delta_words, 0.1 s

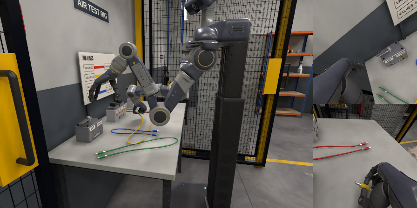R -142 387 1168, -33 91 24, 78 12 61, 1, tips 18 35 106, 19 57 107, 6 45 63, -10 42 57, -22 42 51. L -225 168 726, 0 100 0, 100 0 -9, 96, tips 15 12 123, 21 -106 124, 4 -106 125, -13 -107 122, -28 -104 102. Base. Camera 430, 0 26 97, 100 0 0

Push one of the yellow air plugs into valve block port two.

R left 20 up 1 near 1 tipnear 1 ccw 12 tipleft 2 close 1t501510495i501490495m500500500r500501499l501499501 L right 0 tipaway 0 B500500500
